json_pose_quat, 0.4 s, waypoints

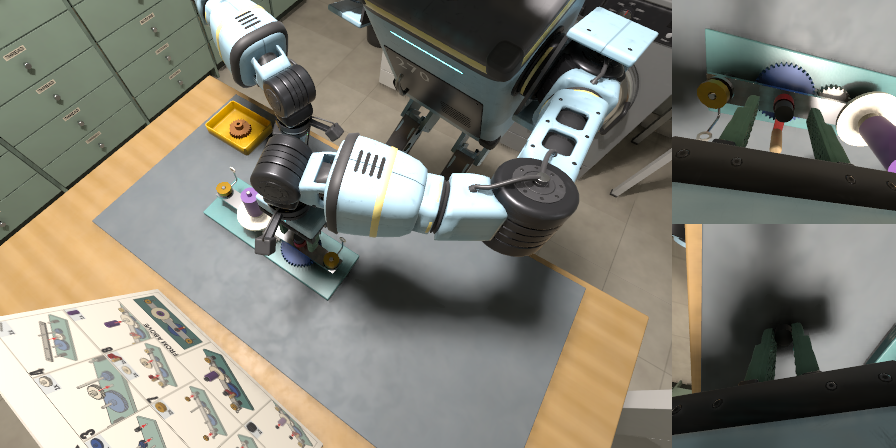R 424 -107 25, 0 0 -100, 77 63 0, 19. L 567 48 84, 0 0 -100, 16 -99 0, 55. Base. Camera 713 291 676, -32 -32 -89, -70 72 0
{"right": {"position": [0.424, -0.107, 0.025], "rotation": [0.001, 0.429, 0.904, 0.000], "gripper": 0.019}, "left": {"position": [0.567, 0.048, 0.084], "rotation": [0.001, -0.997, -0.078, -0.001], "gripper": 0.055}, "base": [0.000, 0.000, 0.000]}

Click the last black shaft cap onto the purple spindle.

{"right": {"position": [0.424, -0.106, 0.034], "gripper": 0.011}, "left": {"position": [0.565, 0.051, 0.093], "gripper": 0.060}}
